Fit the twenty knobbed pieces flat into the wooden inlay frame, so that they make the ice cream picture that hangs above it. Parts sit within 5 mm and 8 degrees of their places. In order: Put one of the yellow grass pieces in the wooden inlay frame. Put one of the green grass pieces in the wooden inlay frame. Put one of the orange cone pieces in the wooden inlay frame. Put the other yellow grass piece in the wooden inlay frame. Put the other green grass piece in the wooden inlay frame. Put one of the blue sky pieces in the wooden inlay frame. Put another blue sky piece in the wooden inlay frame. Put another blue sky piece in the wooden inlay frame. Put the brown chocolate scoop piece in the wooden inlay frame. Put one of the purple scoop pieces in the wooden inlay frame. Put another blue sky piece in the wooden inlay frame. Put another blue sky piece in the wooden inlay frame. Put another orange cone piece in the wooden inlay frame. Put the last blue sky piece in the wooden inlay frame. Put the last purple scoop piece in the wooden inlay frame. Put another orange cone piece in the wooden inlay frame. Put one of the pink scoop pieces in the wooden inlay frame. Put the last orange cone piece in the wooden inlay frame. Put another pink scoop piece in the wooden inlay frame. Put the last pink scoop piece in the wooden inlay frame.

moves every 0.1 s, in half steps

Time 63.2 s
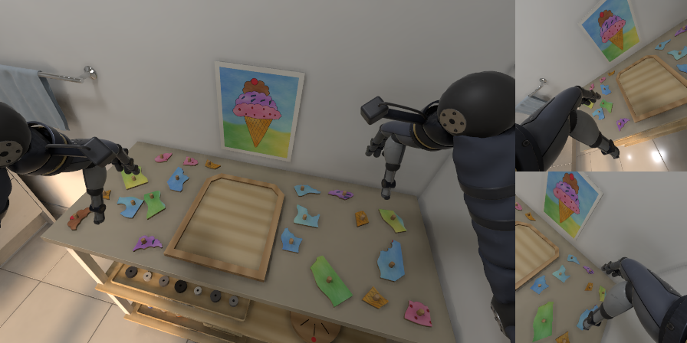C543 R560582340500600500512500599096t515488623i521606624m504606625r487607622l472604602e597592278 L438588328500600500488500401096t515512623i521394624m504394625r487393622l472396602e393600273

hold
B500500503
B500500509
B500500519
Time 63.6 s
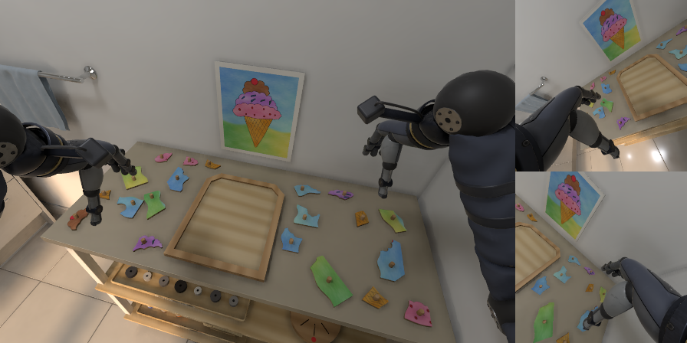C543 R558582341500600500510500599096t515488623i521606624m504606625r487607622l472604602e596592279 L436588327500600500490500401096t515512623i521394624m504394625r487393622l472396602e392600272

B500500529
L496500499 B500500538
R496500499 B500500546
B500500554
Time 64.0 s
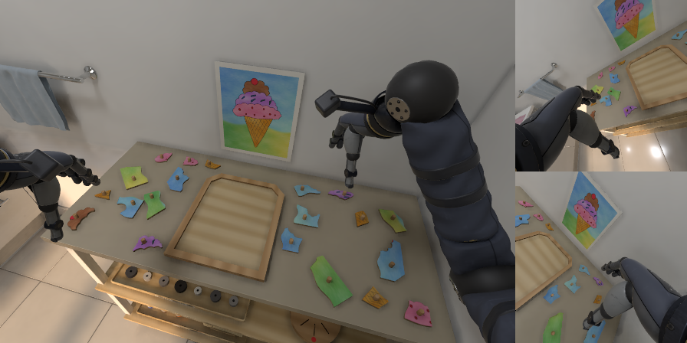C543 R541582347500600500498500600096t515488623i521606624m504606625r487607622l472604602e588592290 L421588318500600500502500400096t515512623i521394624m504394625r487393622l472396602e385600260

R497498501 L499500497 B500500561
B500500566
B500500571
B500500575
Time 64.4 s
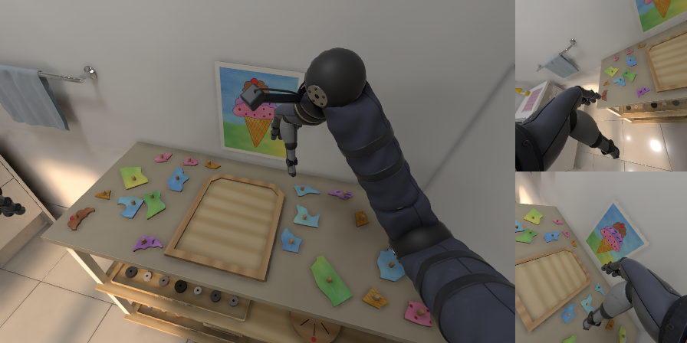C543 R511582353500600500477500597096t515488623i521606624m504606625r487607622l472604602e569592306 L400588300500600500523500403096t515512623i521394624m504394625r487393622l472396602e378600236

B500500578
B500500579
B500500580
B500500579
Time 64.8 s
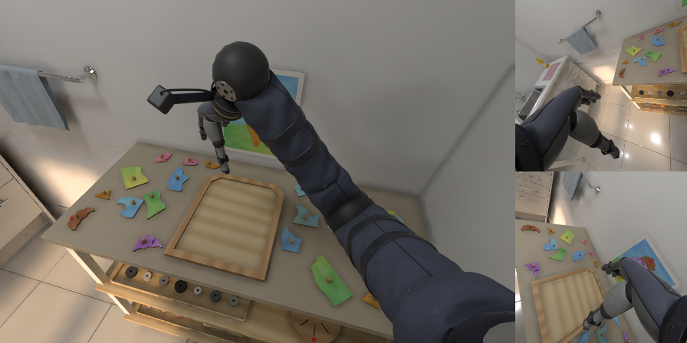C543 R475581351500600500454500589096t515488623i521606624m504606625r487607622l472604602e544592320 L381588273500600500546500411096t515512623i521394624m504394625r487393622l472396602e375600206

B500500578
B500500575
B500500570
B500500565
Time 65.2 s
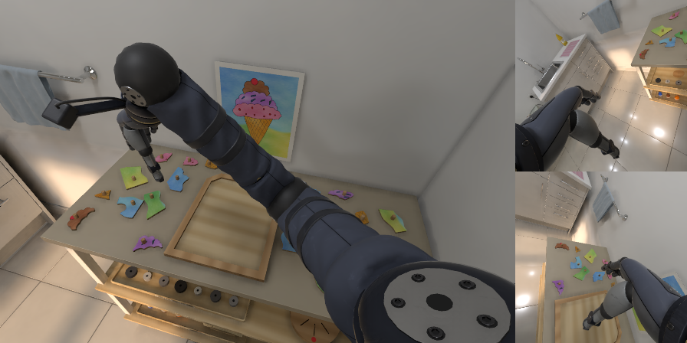C543 R444581342500600500436500576096t515488623i521606624m504606625r487607622l472604602e517592328 L370588245500600500564500424096t515512623i521394624m504394625r487393622l472396602e379600177

B500500559
B500500552
B500500545
B500500537
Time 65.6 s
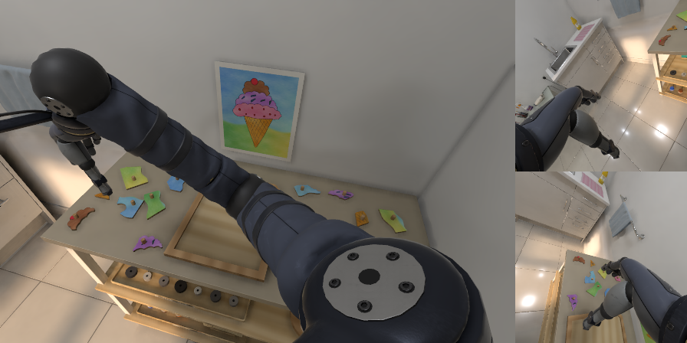C543 R424581332500600500425500566096t515488623i521606624m504606625r487607622l472604602e497592329 L366588224500600500576500434096t515512623i521394624m504394625r487393622l472396602e386600158

R503500502 B500500527
L501500503 B500500517
R503500502 L501500506 B500500508
B505500502
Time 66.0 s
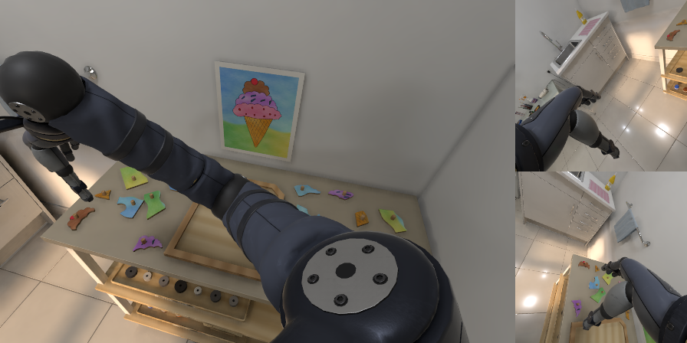C543 R419581329500600500422500562096t515488623i521606624m504606625r487607622l472604602e490592329 L365588219500600500578500438096t515512623i521394624m504394625r487393622l472396602e389600152

B515500500
B528500499
L492504504 B540500499
B550500499
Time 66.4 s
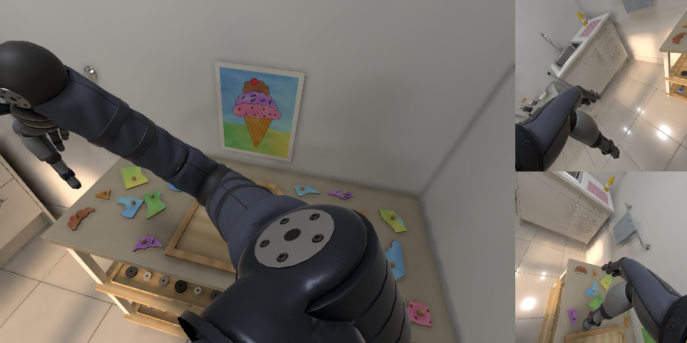C543 R408581338500600500422500562096t515488623i521606624m504606625r487607622l472604602e482592336 L354587228500600500578500438096t515512623i521394624m504394625r487393622l472396602e380600159

B557500499
R499502502 B560500500
B560500500
B558500499
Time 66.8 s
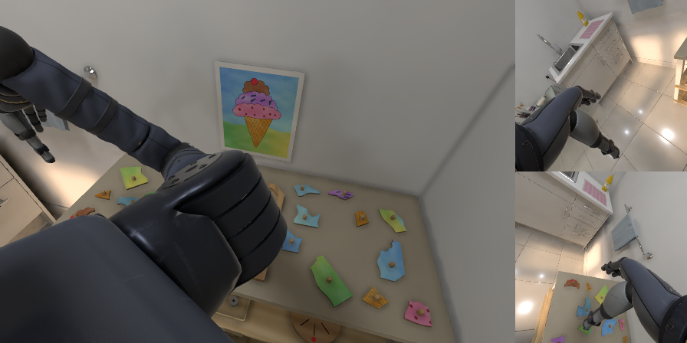C543 R388582355500600500422500562096t515488623i521606624m504606625r487607622l472604602e462592352 L333588244500600500578500438096t515512623i521394624m504394625r487393622l472396602e359600175

B552500499
B543500500
B532500500
B520500500
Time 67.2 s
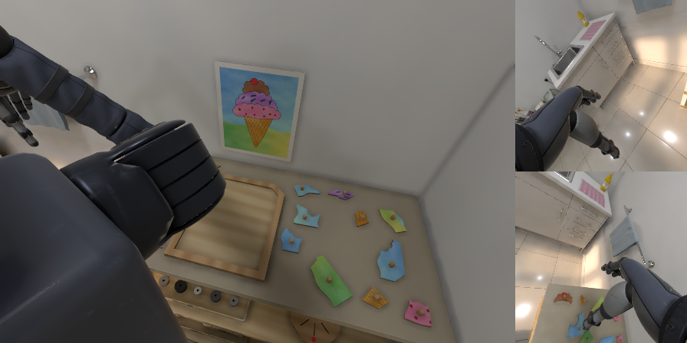C543 R374582366500600500422501562096t515488623i521606624m504606625r487607622l472604602e447592364 L319588256500600500578499438096t515512623i521394624m504394625r487393622l472396602e344600187

B507500499
B500500494
B499500486
B500500477
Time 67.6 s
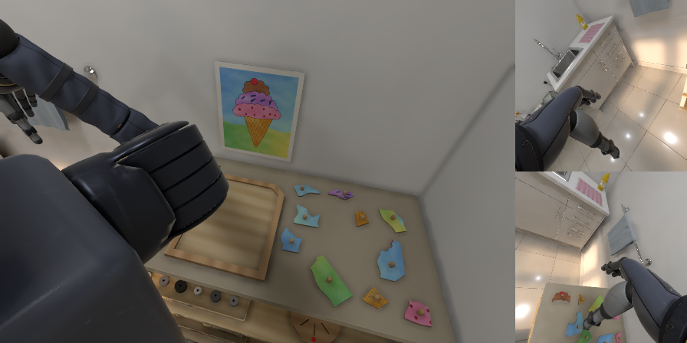C543 R377581367500600500424500564096t515488623i521606624m504606625r487607622l472604602e447592365 L320587259500600500576500435096t515512623i521394624m504394625r487393622l472396602e342600191

B500500469
R501502506 L498500506 B500500461
R503500502 B500500453
B500500446
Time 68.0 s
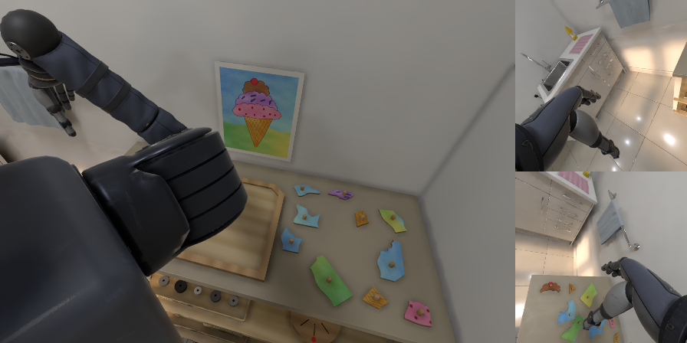C543 R394581377500600500433500574096t515488623i521606624m504606625r487607622l472604602e462592365 L323588277500600500568500426096t515512623i521394624m504394625r487393622l472396602e336600204

R503500499 B500500440
R502500501 L501500503 B500500435
B500500430
B500500426
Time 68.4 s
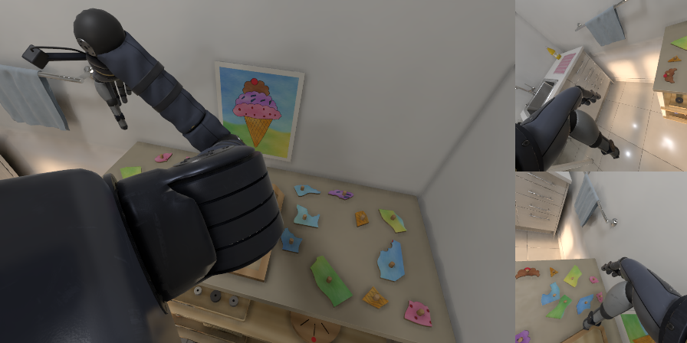C543 R422582386500600500449500586096t515488623i521606624m504606625r487607622l472604602e485592361 L332588303500600500551500414096t515512623i521394624m504394625r487393622l472396602e330600228

R503500499 B500500423
B500500421
B500500419
B500500419
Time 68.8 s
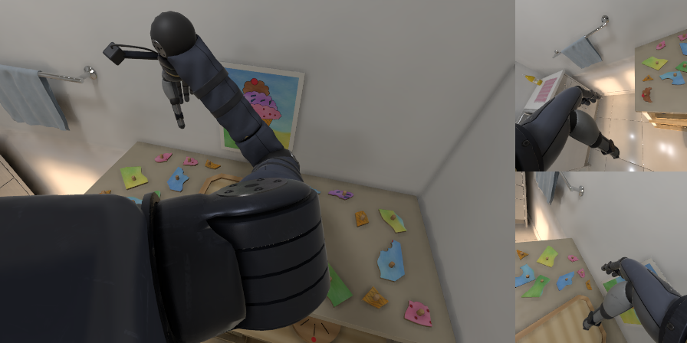C543 R457582390500600500472500596096t515488623i521606624m504606625r487607622l472604602e512592350 L350588331500600500528500404096t515512623i521394624m504394625r487393622l472396602e330600259

B500500420
B500500421
L501500498 B500500423
B500500427
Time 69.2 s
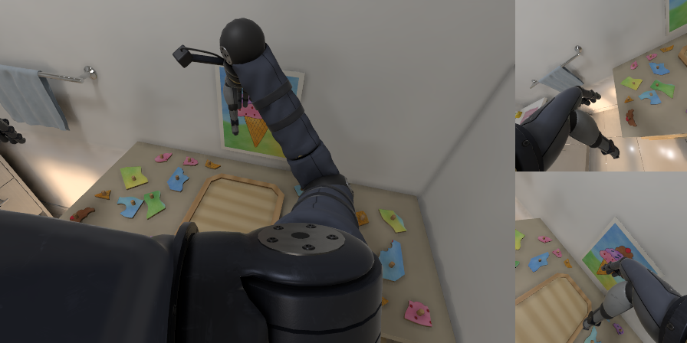C543 R492582384500600500495500600096t515488623i521606624m504606625r487607622l472604602e536592332 L373588353500600500505500400096t515512623i521394624m504394625r487393622l472396602e336600288

B500500432
B500500437
L498500499 B500500443
B500500450
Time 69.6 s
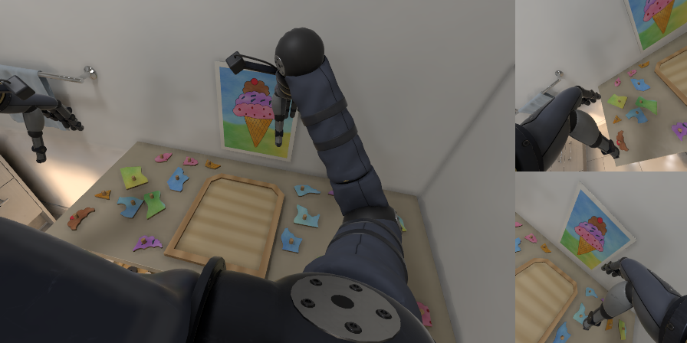C543 R517582375500600500514500599096t515488623i521606624m504606625r487607622l472604602e551592314 L395588366500600500486500401096t515512623i521394624m504394625r487393622l472396602e347600310

B500500457
R497498501 B500500465
L498500499 B500500473
R497500501 L496500499 B500500481
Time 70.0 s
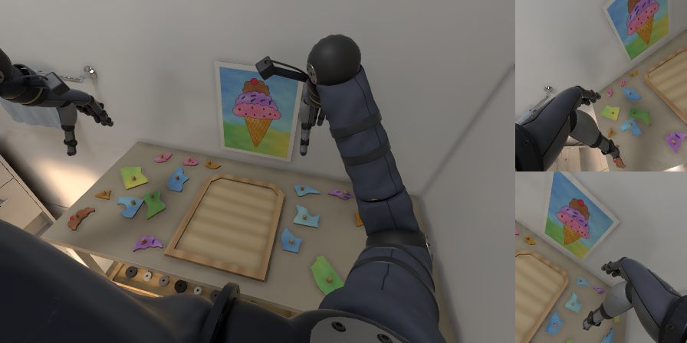C543 R530582368500600500524500597096t515488623i521606624m504606625r487607622l472604602e558592303 L407588371500600500476500403096t515512623i521394624m504394625r487393622l472396602e355600321

R497500501 B500500489
hold
L498500499
hold
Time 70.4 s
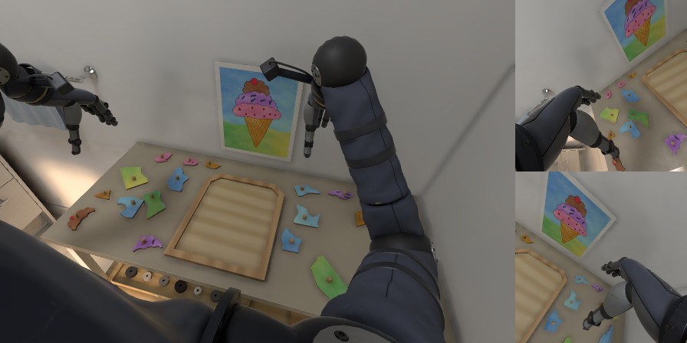C543 R531582367500600500525500597096t515488623i521606624m504606625r487607622l472604602e559592301 L408588372500600500475500403096t515512623i521394624m504394625r487393622l472396602e356600323

hold
R500500500
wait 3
Ri501500500r500494501l500499500
Ri502500500m501500500r500467498l502482507
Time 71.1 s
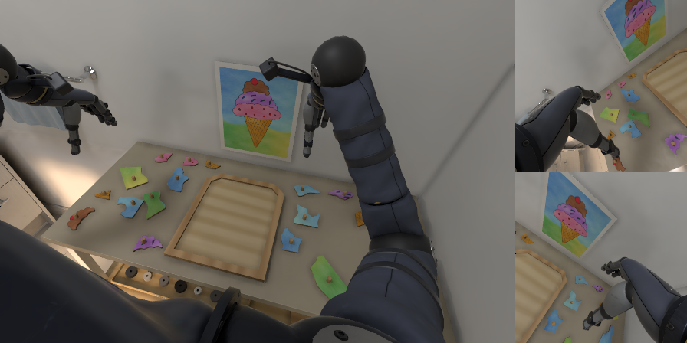C543 R531582367500600500525500597096t515488623i522605624m504606625r487603622l472603603e559592301 L408588372500600500475500403096t515512623i521394624m504394625r487393622l472396602e356600323

Rm502500500r502438474l505451500
Ri502500500r502444453l507437475
Rr503468451l505455455
Rl503483458
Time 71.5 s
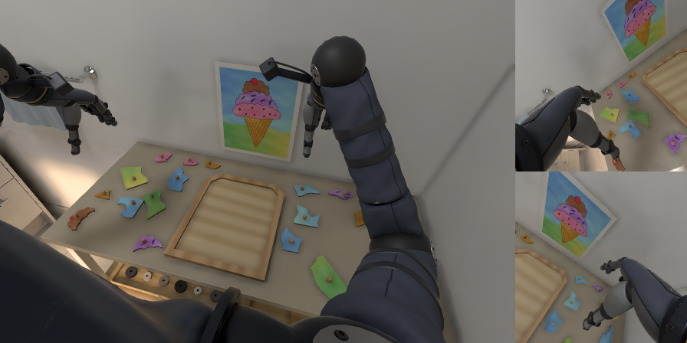C543 R531582367500600500525500597096t515488623i524605624m506606625r490540574l478538573e559592301 L408588372500600500475500403096t515512623i521394624m504394625r487393622l472396602e356600323

Rr500499491l500499479
Rr501500498l501500496
Rr501500498l501500498
Rr500500498 Li501500500r500507501l500501500
Rr500500498 Li502500500m501500500r500533498l502518507
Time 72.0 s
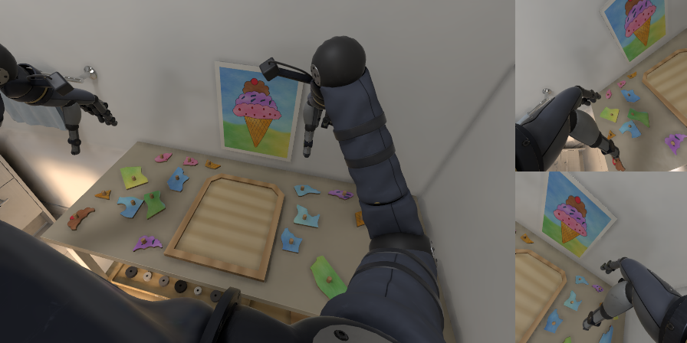C543 R531582367500600500525500597096t515488623i524605624m506606625r490539568l479538561e559592301 L408588372500600500475500403096t515512623i522394624m504394625r487397622l472397603e356600323

Rr500500498 Lm502500500r502562474l505549500
Li502500500r502556453l507563475
Lr503532452l505545455
Rr500501499 Ll503517458
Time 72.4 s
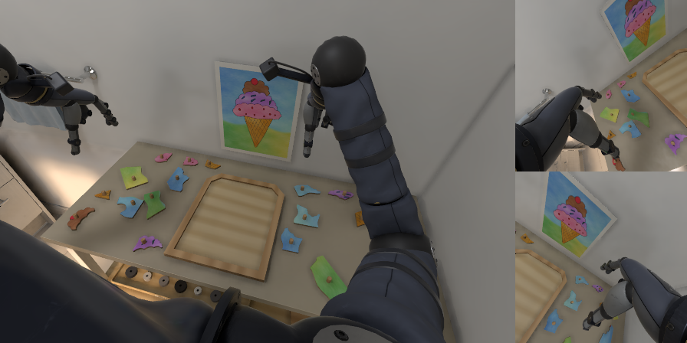C543 R531582367500600500525500597096t515488623i524605624m506606625r490539567l479538560e559592301 L408588372500600500475500403096t515512623i524395624m506394625r490460575l478462573e356600323

Ll500501479
Ll501500496
L499506502500502500500t500493501i500510501m500508500r500499495l501499497e492498494
L496516509500506500500t500488501i500515501m500512500e475492483
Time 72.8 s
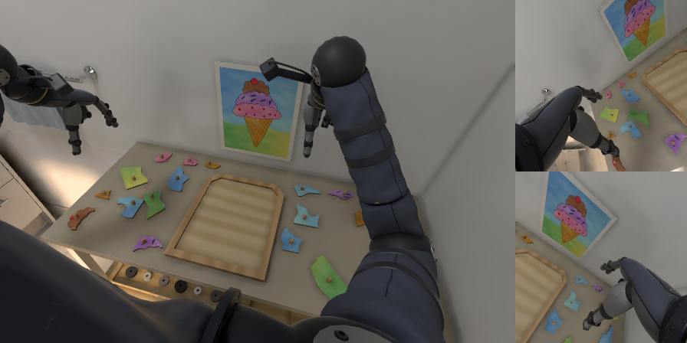C543 R531582367500600500525500597096t515488623i524605624m506606625r490540566l479538560e559592301 L408589372500600500474500404094t515509624i524401625m506398625r490460568l479461561e355600322

L493532517500512500500t500488501i500514500m500512500l500499498e459484468
L491548528500516500500t500487500i500511500m500512500e453484459
L488562535500520500500t500487500i500512500m500512500e467498459
L487572542501526498500t500487500i500513500m500512500
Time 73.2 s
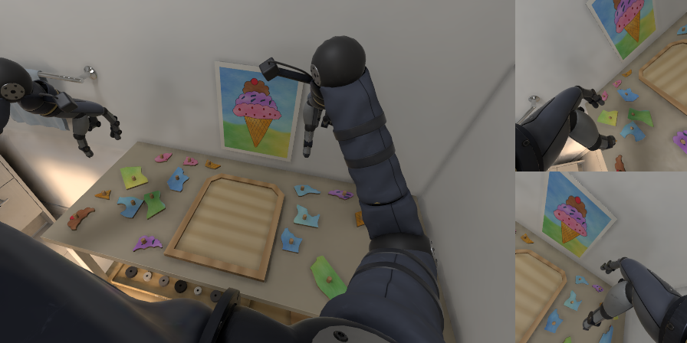C543 R531582367500600500525500597096t515488623i524605624m506606625r490540566l479538560e559592301 L406600379500600500461499408061t515492624i524417625m506414625r490460566l479461560e347597315

L486578546501528498500t500488500i500512500m500512500
L485578548500528500500t500489500i500512500m500512500
L485578548500528500500t500490500i500505500m500512500
L485578548501528498500t500491500i500505500m500505500
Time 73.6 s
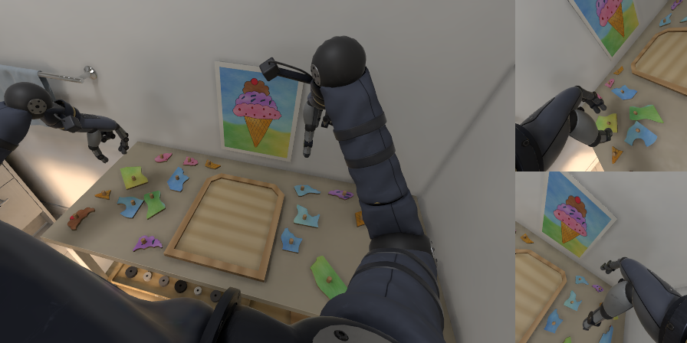C543 R531582367500600500525500597096t515488623i524605624m506606625r490540566l479538560e559592301 L402617389500600499442499419035t515479624i524429625m506428625r490460566l479461560e347600311

L485578548503528499500t500498500i500503500m500505500
L485578548503528499500t500497500
L486580546501528498500t500498499m500503499
L486580546500528500500t501488497i499506498m500506498r500500498l500500498
